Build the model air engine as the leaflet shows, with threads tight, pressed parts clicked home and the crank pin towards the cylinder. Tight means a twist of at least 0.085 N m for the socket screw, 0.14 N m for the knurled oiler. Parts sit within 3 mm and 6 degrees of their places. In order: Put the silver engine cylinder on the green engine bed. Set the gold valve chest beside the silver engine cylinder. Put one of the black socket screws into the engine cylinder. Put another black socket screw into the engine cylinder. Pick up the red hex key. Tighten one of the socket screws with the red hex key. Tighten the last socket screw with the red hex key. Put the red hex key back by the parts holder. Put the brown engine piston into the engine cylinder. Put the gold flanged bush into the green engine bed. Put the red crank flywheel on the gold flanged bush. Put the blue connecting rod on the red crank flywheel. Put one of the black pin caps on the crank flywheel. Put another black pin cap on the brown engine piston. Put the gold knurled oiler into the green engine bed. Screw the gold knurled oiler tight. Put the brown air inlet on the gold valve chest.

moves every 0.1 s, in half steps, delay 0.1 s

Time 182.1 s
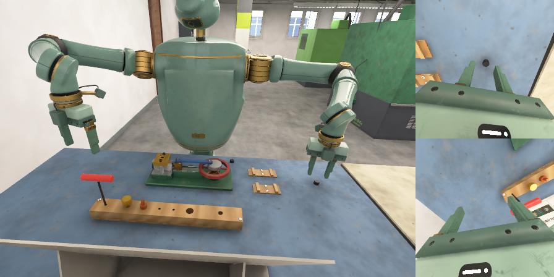C528 R409579377500600500591500459098e368518436 L598613392500600500594500466042e629537454

L501498502500500500500
hold
hold
hold
L500516496
L498530492
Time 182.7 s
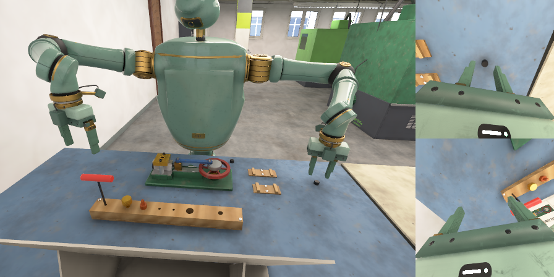C528 R409579377500600500591500459098e368518436 L598613392500600500594500467042e630537454

L498536492
L498532496
L497520499
hold
hold
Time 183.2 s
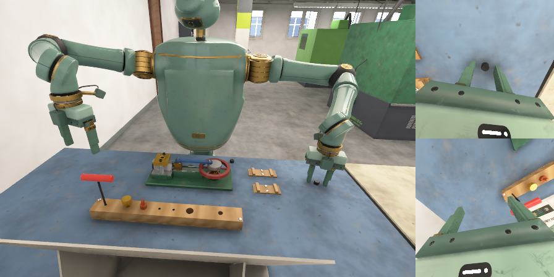C528 R409579377500600500591500459098e368518436 L598620390500600501594500467042e629539450

L501498502500500500486
hold
L500500500
hold
hold
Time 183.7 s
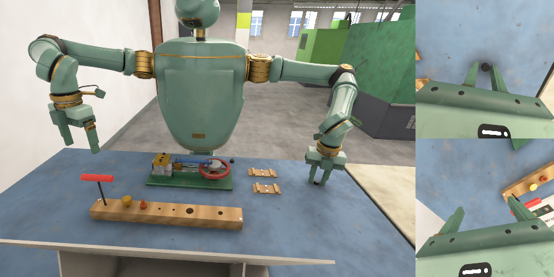C528 R409579377500600500591500459098e368518436 L598621390500600500594500467028e629539450

L501500502500500500481
hold
hold
hold
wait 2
L491478500500502500500
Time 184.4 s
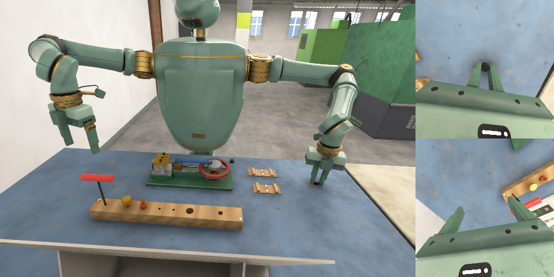C528 R409579377500600500591500459098e368518436 L598621390500600500594500467017e629539450

L480458500500508500500
L456452501500518500500
L435460502500526500500
L416466504500534500500
L404468508500538500500
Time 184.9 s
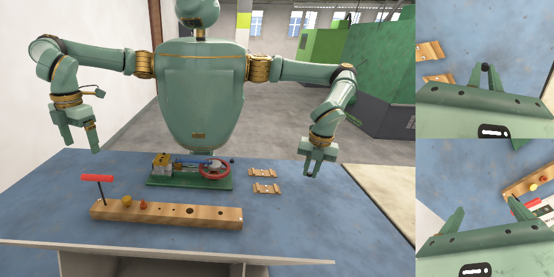C528 R409579377500600500591500459098e368518436 L587611391500600500588500453017e628538449

L400468508500538500500e477490438
L399470506501538502500
L402470502501538502500
L403468502500538500500
L403470502500538500500
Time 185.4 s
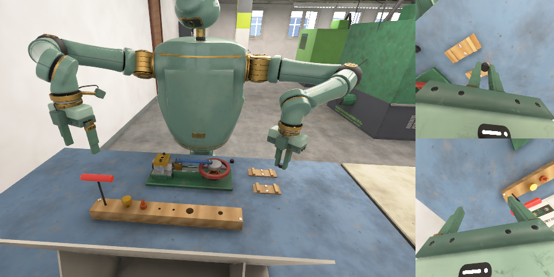C528 R409579377500600500591500459098e368518436 L561603392500600500567500425017e622536432

L400474503501538502500
L403478506501538502500
L407482509500536500500
L407484509500536500500
L403484506501538502500
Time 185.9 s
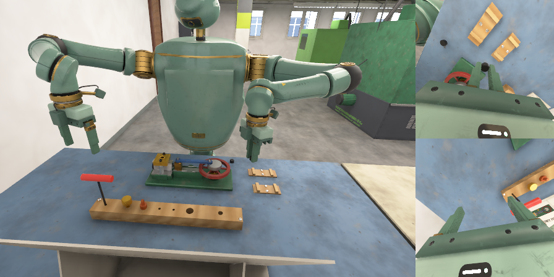C528 R409579377500600500591500459098e368518436 L535597393501600500538500407017e607533412

L400484503501538502500
L400486503501538502500
L404488503498536501500
L415494503499534503500
L437504503499526503500
